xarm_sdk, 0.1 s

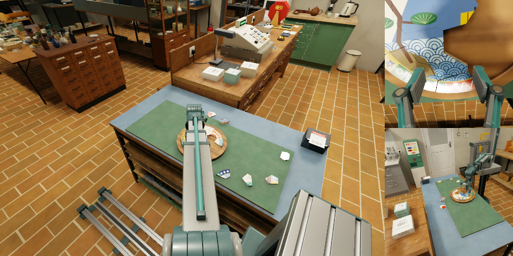R 389 -446 864, 0 0 -100, -100 1 0, 67. Base. Camera 4 103 1601, 43 -60 -68, -81 -59 0
arm.set_servo_cartesian([389.0, -446.0, 864.0, -179.9, -0.2, -90.7])
arm.set_gripper_position(597)
base.move(0.0, 0.0, 0.0)

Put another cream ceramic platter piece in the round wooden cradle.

arm.set_servo_cartesian([387.5, -473.0, 875.0, -180.4, 1.3, -91.7])
arm.set_gripper_position(650)
base.move(0.2, 0.1, 0.0)
